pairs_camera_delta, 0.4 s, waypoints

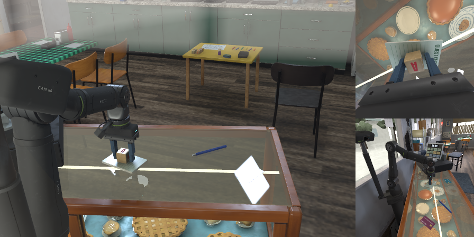R -185 130 1232, 4 90 44, -94 -12 33, 52. Camera 676, -3 -90 -44

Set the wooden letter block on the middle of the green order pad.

position x=+0 y=-2 z=-1 grip=+14
